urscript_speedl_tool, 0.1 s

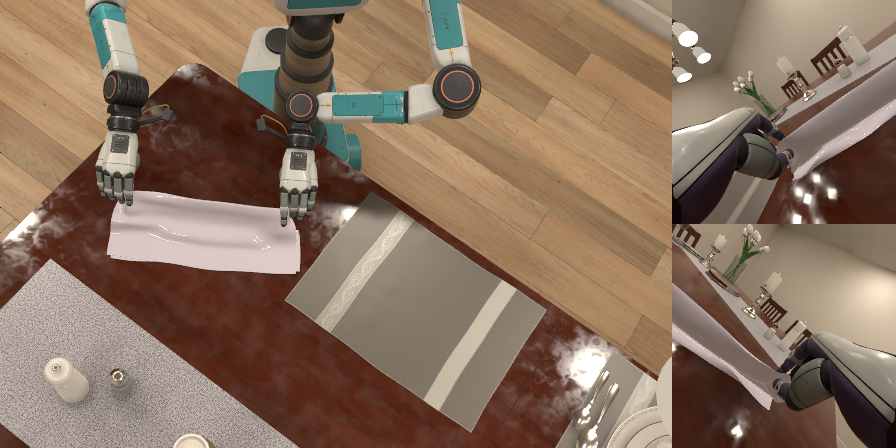R -258 1489 701, -2 87 -50, -3 -50 -87, 0, tips 17 44 120, 21 60 122, 4 51 124, -13 51 120, -28 60 108. L 76 1490 688, -2 87 -50, 3 50 87, 0, tips 19 -52 119, 21 -82 124, 4 -48 123, -12 -62 120, -27 -63 108. Camera 1557, 11 91 40, 99 -12 0

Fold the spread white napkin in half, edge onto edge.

speedl(in_tool([0.001, 0.122, -0.046, 0.31, -0.05, -0.05]), a=5) # right
rq_move(255) # right
set_thumb([0.000, 0.000, 0.000]) # right
set_index([0.000, 0.000, 0.000]) # right
set_middle([0.000, 0.000, 0.000]) # right
set_ring([0.000, 0.000, 0.000]) # right
set_little([0.000, 0.000, 0.000]) # right
speedl(in_tool([0.001, -0.125, -0.049, -0.31, 0.04, -0.09]), a=5) # left
rq_move(255) # left
set_thumb([0.000, 0.000, 0.000]) # left
set_index([0.000, 0.000, 0.000]) # left
set_middle([0.000, 0.000, 0.000]) # left
set_ring([0.000, 0.000, 0.000]) # left
set_little([0.000, 0.000, 0.000]) # left
